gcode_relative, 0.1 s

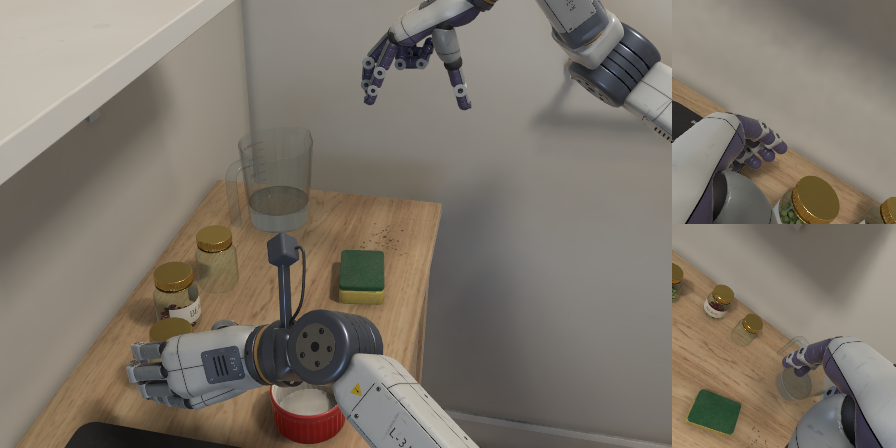R 604 -154 303, 0 0 -100, 100 0 0, 96, tips 15 -12 123, 24 105 124, 6 106 125, -10 41 66, -22 39 60. L 821 137 107, 56 -66 -50, -77 -64 0, 81, tips 15 1 124, 21 -94 125, 4 -95 125, -12 -94 122, -28 -95 107. Camera 508 717 656, 19 -83 -53, -97 -22 0

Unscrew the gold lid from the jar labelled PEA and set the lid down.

T1 G91 G1 X0.0 Y0.1 Z0.0
T2 G91 G1 X6.1 Y-6.8 Z-11.6 A0.0 B0.0 C0.0 S74.1
T2 M100 (thumb) 0.1 -1.3 0.1
T2 M100 (index) 0.0 1.1 0.1
T2 M100 (ring) 0.0 2.6 0.0
T2 M100 (little) 0.0 2.2 0.8
